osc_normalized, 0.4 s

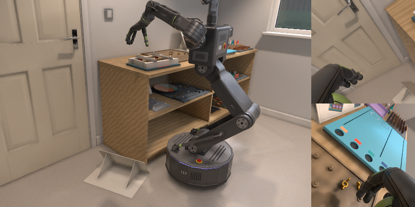R 371 -603 896, 1 1 -100, -9 -100 -1, 31, tips 15 24 124, 24 70 126, 6 70 126, -10 40 66, -21 39 60. L 282 431 1058, 0 0 -100, -100 0 0, 96, tips 15 12 123, 21 -106 124, 4 -106 125, -13 -107 122, -28 -104 102. Base. Camera -586 1580 1254, 50 -78 -37, -83 -55 3

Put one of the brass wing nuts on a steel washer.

[-0.082, -0.399, -0.073, 0.007, 0.003, -0.300, 0.37, 0.000, 0.000, 0.000, 0.000, 0.000, 0.000, 0.000, 0.000, 0.000, 0.000, 0.000, 0.000, 0.000, 0.000, 0.000, 0.001, -0.002, 0.001, 0.000, 0.000, 0.000, -1.00, 0.000, 0.000, 0.000, 0.000, 0.000, 0.000, 0.000, 0.000, 0.000, 0.000, 0.000, 0.000, 0.000, 0.000, 0.000, 0.000, 0.000, 0.000]
